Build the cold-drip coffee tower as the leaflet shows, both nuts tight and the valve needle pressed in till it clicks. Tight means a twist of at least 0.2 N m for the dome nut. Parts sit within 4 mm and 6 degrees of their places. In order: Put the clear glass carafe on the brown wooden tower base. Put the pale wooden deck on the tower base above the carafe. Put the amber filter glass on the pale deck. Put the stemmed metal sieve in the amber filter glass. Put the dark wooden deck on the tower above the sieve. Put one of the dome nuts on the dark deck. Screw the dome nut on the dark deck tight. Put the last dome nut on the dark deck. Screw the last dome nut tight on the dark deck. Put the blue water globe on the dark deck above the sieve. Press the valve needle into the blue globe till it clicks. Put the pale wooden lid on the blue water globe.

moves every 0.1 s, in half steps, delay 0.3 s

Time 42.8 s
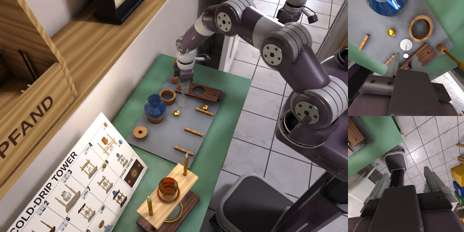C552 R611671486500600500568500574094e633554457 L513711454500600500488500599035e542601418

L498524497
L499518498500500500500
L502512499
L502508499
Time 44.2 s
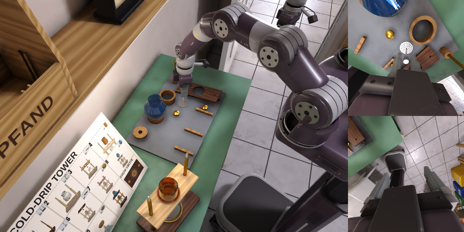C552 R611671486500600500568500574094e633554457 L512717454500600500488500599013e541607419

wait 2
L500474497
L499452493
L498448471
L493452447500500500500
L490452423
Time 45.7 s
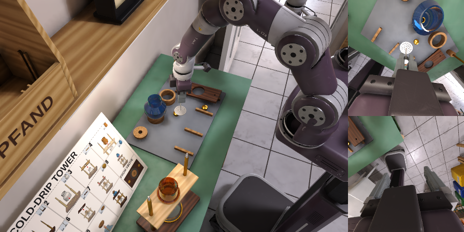C552 R611671486500600500568500574094e633554457 L508694423498600502486497599013e540579397

L488458395
L488458395498498501500
L489458399497498502500
L490456401
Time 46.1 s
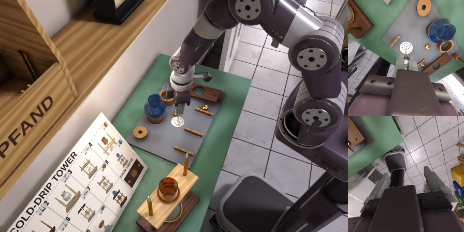C552 R611671486500600500568500574094e633554457 L505685401497600502485497599013e542569383

L490456401497498502500
L490458398497498502500
L492460397496498501500
L492462397494498502500
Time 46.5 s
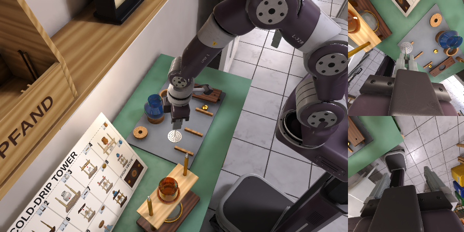C552 R611671486500600500568500574094e633554457 L502675379495600502484497599013e546562369

L490464398
L494466403
L496472411497498502500
L497484428
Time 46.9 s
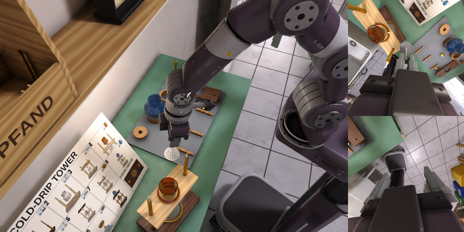C552 R611671486500600500568500574094e633554457 L500667357493600501483498599013e550557358

L496492447
L497500467497500500500
L499504483
L501506492
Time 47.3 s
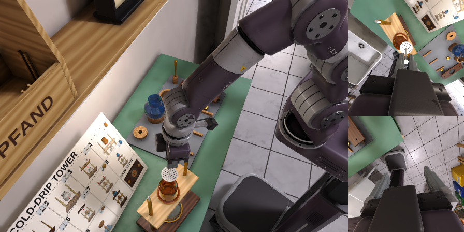C552 R611671486500600500568500574094e633554457 L499661338492600500482499598013e552556351

L503506498
hold
hold
hold
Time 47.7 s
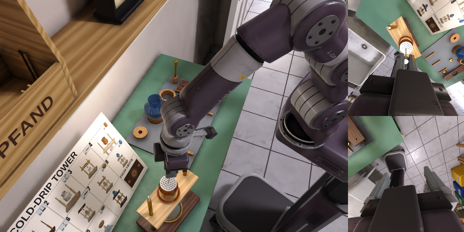C552 R611671486500600500568500574094e633554457 L498662333492600499482500598013e551557348

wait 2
L502498503
hold
L503498500
hold
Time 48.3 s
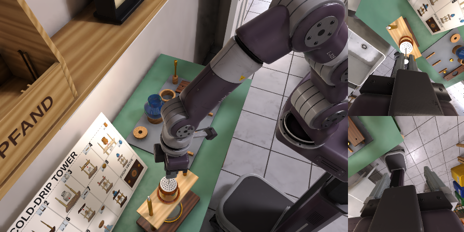C552 R611671486500600500568500574094e633554457 L498663333492600499482500598013e551557348

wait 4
L502504499
L500510497
L502512496
L503510498
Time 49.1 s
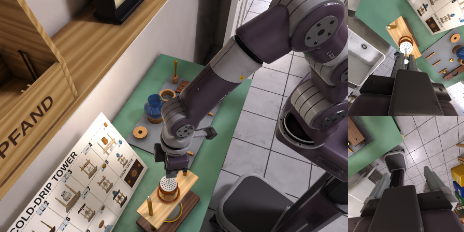C552 R611671486500600500568500574094e633554457 L498663333492600499482500598013e551557349

L503510500
L503512500499500498500
L500522500501500494500
L499532498501500492500
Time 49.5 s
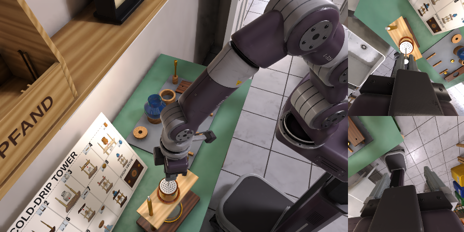C552 R611671486500600500568500574094e633554457 L498666333492600499482500598013e549559348

L498542497501500492500
L499550498499500493500
L500546500
L501534502500500500500
